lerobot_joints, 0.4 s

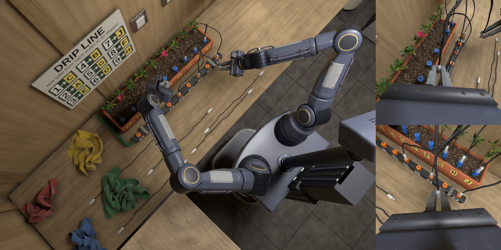R joints 28 28 45 116 -77 22 27, 525 -117 148, 59 31 -75, 61 -77 17, 11. L joints 30 48 53 66 -20 60 -61, 639 154 217, 29 -64 -71, -93 -37 -5, 11. Torso joints 505. Base. Camera 275 393 1307, 14 -15 -98, -72 -69 0
{"right_j1.pos": 28.1, "right_j2.pos": 27.6, "right_j3.pos": 45.1, "right_j4.pos": 115.8, "right_j5.pos": -77.2, "right_j6.pos": 22.1, "right_j7.pos": 27.1, "right_grip.pos": 10, "left_j1.pos": 30.4, "left_j2.pos": 48.0, "left_j3.pos": 53.4, "left_j4.pos": 66.3, "left_j5.pos": -19.8, "left_j6.pos": 59.7, "left_j7.pos": -61.3, "left_grip.pos": 10, "t1.pos": 505.3, "forward.pos": 0.0, "left.pos": 0.0, "turn_left.pos": 0.0}

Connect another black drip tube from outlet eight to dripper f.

{"right_j1.pos": 37.7, "right_j2.pos": 30.9, "right_j3.pos": 49.1, "right_j4.pos": 119.9, "right_j5.pos": -118.8, "right_j6.pos": 16.3, "right_j7.pos": 69.1, "right_grip.pos": 0, "left_j1.pos": 28.9, "left_j2.pos": 54.9, "left_j3.pos": 56.1, "left_j4.pos": 64.6, "left_j5.pos": -16.3, "left_j6.pos": 51.0, "left_j7.pos": -61.6, "left_grip.pos": 0, "t1.pos": 504.3, "forward.pos": 0.0, "left.pos": 0.0, "turn_left.pos": 0.0}
